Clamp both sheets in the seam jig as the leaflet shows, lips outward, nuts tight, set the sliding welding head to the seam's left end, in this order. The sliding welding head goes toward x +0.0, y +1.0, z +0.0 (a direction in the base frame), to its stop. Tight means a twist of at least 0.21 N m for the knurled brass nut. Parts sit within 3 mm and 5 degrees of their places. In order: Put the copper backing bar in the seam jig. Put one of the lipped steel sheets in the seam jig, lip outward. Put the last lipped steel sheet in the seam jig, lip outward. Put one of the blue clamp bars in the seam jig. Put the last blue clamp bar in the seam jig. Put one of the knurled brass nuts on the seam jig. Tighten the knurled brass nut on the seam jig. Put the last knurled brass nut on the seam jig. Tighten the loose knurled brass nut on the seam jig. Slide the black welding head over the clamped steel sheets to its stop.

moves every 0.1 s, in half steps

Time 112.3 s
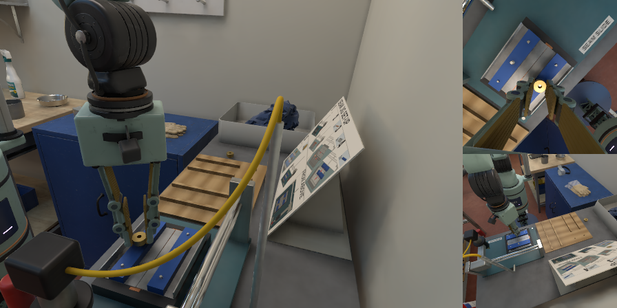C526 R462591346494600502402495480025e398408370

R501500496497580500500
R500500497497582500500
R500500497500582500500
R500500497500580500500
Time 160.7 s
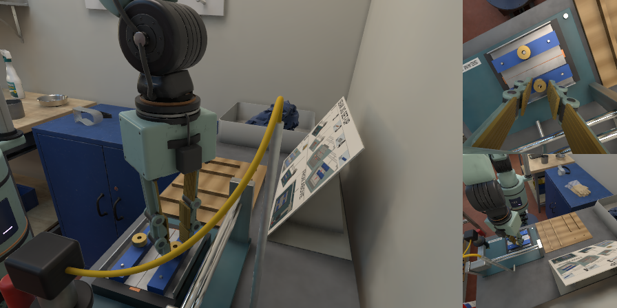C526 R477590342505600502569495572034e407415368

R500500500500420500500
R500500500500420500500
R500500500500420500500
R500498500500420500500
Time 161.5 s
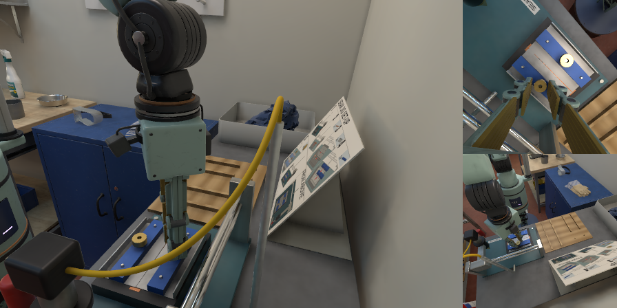C526 R478590340500600506456495590034e407414368

R500500500500420500500
R500500500500420500500
R500500500500420500500
R500500500500420500500
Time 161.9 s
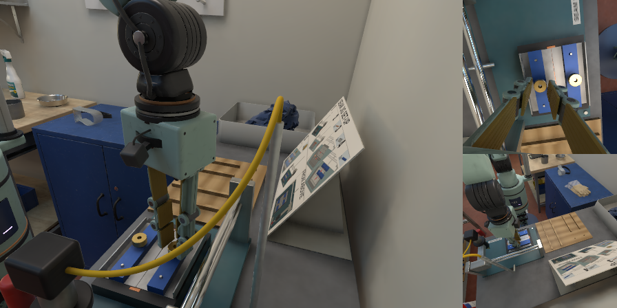C526 R479590340497600504413495548034e407414368

R500500500500420500500
R500500500500420500500
R500500500500420500500
R500500500500422500500
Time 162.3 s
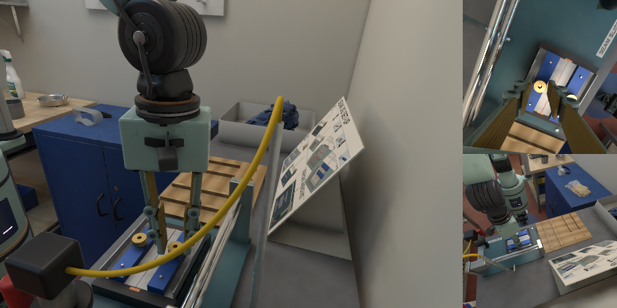C526 R480590341495600502401495489034e407414368

R500500500500422500500
R500500500500420500500
R500500500500438500500
R501500501500472500500
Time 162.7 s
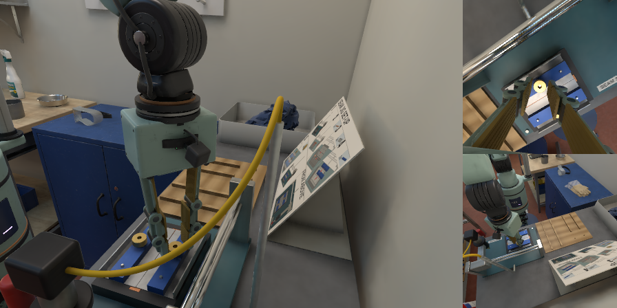C526 R481590341494600499418495443034e407414368

R500500500500494500500
hold
hold
R500500500500500500466
hold
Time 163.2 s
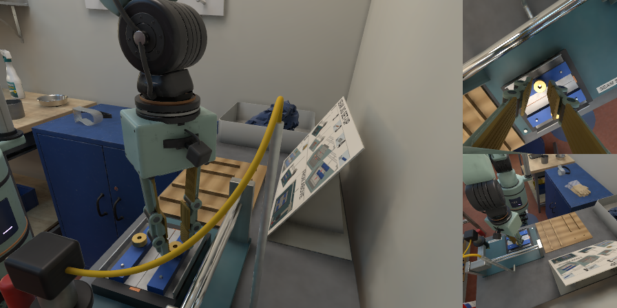C526 R481590341494600499419495442034e407414368

hold
hold
hold
hold
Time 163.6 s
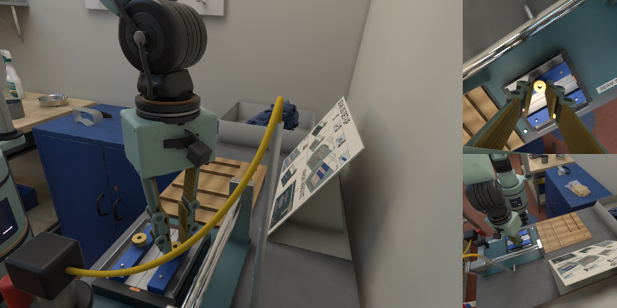C526 R481590341494600499419495442025e407414368

R499500501500518500500
R499500501500552500500
R500500503500574500500
R500500503500580500500
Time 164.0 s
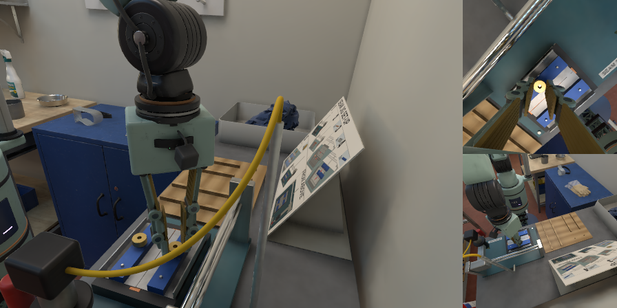C526 R480590341494600500404495472025e407414368

R500500503500580500500
R501500501501580499500
R501500501501580499500
R501500501500582500500
